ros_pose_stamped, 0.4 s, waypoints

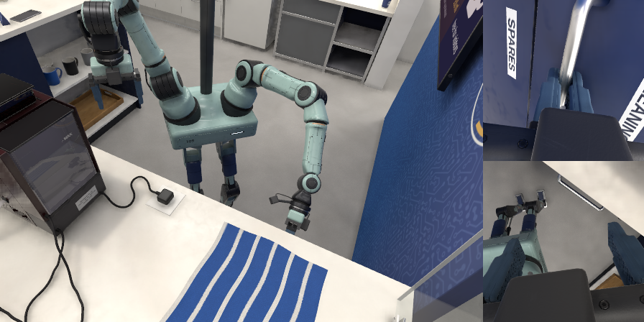R 258 -335 1204, 0 0 -100, 0 -100 0, 94. L 648 56 842, 59 -57 -57, 41 -40 82, 12. Camera 1025 -296 1728, -63 28 -72, 33 94 8
right_pose: {position: {x: 0.2583, y: -0.3351, z: 1.2042}, orientation: {x: 1.000, y: 0.000, z: 0.001, w: 0.000}}
right_gripper: {position: 0.0940}
left_pose: {position: {x: 0.6476, y: 0.0555, z: 0.8417}, orientation: {x: 0.818, y: 0.343, z: 0.182, w: 0.425}}
left_gripper: {position: 0.0118}

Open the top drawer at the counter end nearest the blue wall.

right_pose: {position: {x: 0.3144, y: -0.2982, z: 1.1773}, orientation: {x: 0.999, y: 0.007, z: 0.047, w: -0.002}}
left_pose: {position: {x: 0.6058, y: 0.0965, z: 0.8427}, orientation: {x: 0.819, y: 0.344, z: 0.180, w: 0.423}}
left_gripper: {position: 0.0000}
